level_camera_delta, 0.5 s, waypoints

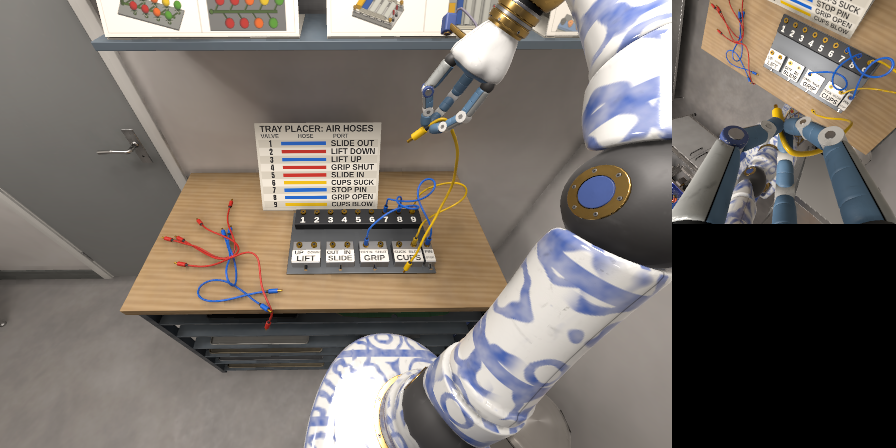R 170 248 445, -40 91 2, 91 40 -4, 3, tips 0 -9 147, 7 4 146, -9 7 148. Base. Head 0 50. Camera 734, 0 77 64, 100 0 0

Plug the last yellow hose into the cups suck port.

R500500500500500500497t500505498i500500500m505490495 B500500500
